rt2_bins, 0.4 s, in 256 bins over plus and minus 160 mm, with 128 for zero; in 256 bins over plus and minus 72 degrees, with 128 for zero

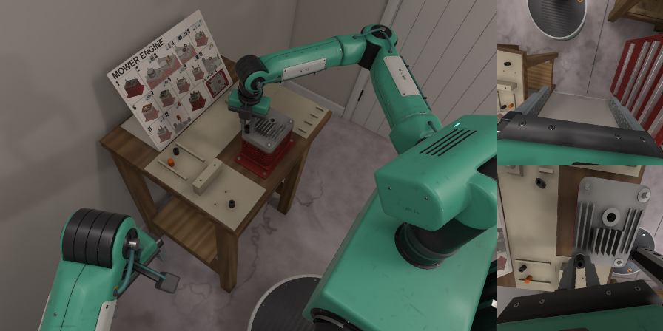R 548 -241 158, 0 0 -100, -95 -30 0, 16. L 420 298 329, 0 0 -100, 0 100 0, 110. Base. Camera 181 337 971, 29 -47 -83, -82 -58 4

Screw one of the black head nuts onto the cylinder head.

0 128 128 128 128 128 70 255 128 128 128 128 128 128 0 128 128 128
